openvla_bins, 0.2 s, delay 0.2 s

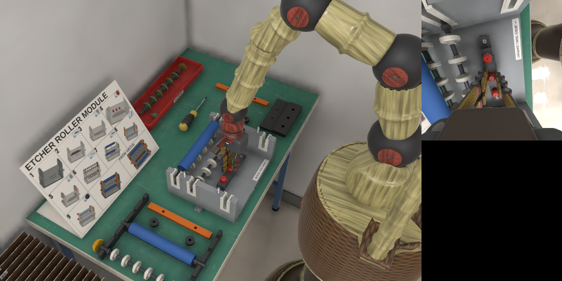R 66 89 1482, 0 65 76, 78 47 -40, 19. Base. Camera 1232, 0 -65 -76

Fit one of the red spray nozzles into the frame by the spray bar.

128 128 128 128 128 128 56 128 128 128
